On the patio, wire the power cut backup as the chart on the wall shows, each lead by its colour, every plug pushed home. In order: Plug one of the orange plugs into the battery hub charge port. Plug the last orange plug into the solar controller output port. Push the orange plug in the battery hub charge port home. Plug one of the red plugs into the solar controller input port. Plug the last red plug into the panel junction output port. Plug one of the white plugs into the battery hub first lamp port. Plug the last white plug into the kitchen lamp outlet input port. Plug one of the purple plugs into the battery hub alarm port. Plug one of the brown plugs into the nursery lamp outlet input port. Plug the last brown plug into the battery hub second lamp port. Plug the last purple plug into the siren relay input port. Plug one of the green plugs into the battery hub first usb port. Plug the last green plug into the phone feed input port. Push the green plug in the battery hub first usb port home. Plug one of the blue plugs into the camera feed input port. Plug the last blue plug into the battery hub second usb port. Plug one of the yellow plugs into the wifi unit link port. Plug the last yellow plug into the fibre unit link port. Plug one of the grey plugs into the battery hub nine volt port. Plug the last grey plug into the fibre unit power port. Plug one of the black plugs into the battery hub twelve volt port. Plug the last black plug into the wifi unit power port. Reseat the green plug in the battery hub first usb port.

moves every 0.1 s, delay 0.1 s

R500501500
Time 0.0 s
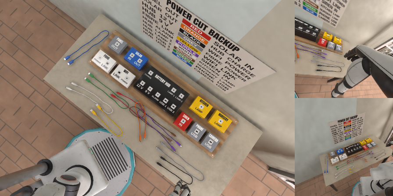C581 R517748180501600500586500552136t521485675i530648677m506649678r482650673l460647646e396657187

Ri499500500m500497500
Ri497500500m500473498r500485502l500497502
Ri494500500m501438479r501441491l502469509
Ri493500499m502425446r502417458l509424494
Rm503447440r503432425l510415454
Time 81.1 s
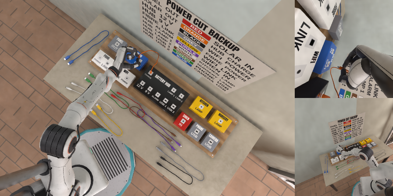C581 R485788359587543523475499597000t524552654i526578657m509564589r486561579l469559572e419682245

hold
R500502499500500499500
R500504499501501499500
R499507499501502498500
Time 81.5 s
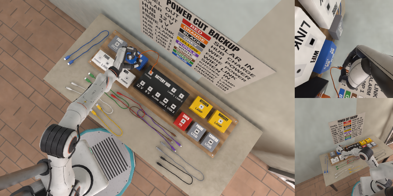C581 R485788359587543523475499597000t524552654i526578657m509564589r486561579l469559572e419682245

R499509499500502498500
R500511499500502497500
R500511500501503496500
R500513500501503497500
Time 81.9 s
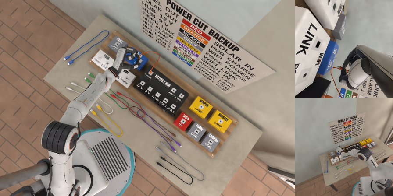C581 R485792359590540520478499598000t524552654i526578657m509564589r486561579l469559572e419685248

R500513500501503497500
R500512500501502497500
R499511499500502497500
R500507498500502498500
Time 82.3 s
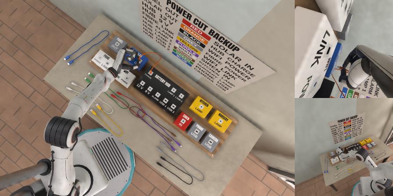C581 R485797360592536517482499598000t524552654i526578657m509564589r486561579l469559572e418690252

R500504499
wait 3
R500501499
R499502499
hold
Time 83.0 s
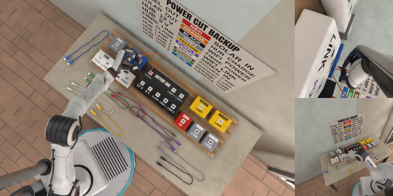C581 R485798359593534516484499599000t524552654i526578657m509564589r486561579l469559572e418691254

R499502500
R500502500
R500502499
R500502499
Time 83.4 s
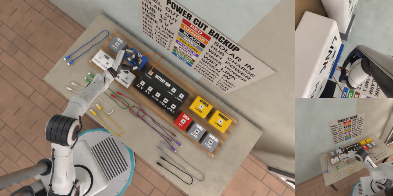C581 R485799359593534516484499599000t524552654i526578657m509564589r486561579l469559572e418692254

R499502499
R499502499
hold
R500502499
